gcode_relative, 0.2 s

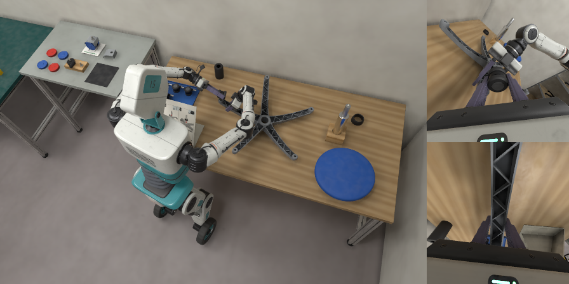R 594 -64 97, -4 50 -86, -100 -9 -1, 39. L 580 -33 205, 6 -92 -39, -61 -34 71, 49. Base. Camera -418 -763 1806, 38 33 -87, 53 -84 -9

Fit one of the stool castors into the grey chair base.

T1 G91 G1 X0.0 Y0.0 Z0.0 A0.0 B0.0 C0.0 S27.7
T2 G91 G1 X0.4 Y0.3 Z0.0 A-0.2 B0.2 C0.0 S39.3
